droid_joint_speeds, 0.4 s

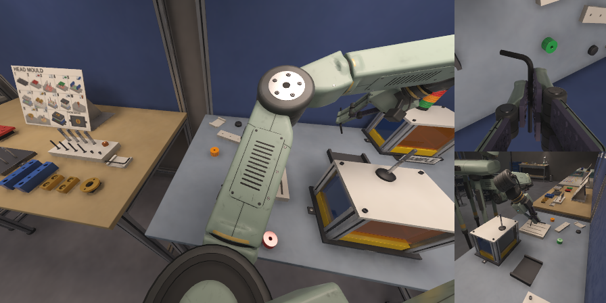R joints 32 120 91 71 94 115 123, 546 -502 233, 54 17 -82, 48 74 47, 4. Torso joints 618. Base. Camera 235 -22 501, 69 -19 -70, -27 -96 0

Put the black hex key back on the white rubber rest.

[-0.13, 0.00, 0.35, -0.91, -0.54, -0.02, -0.50, 1.00, 0.002, 0.000, 0.000, 0.000]
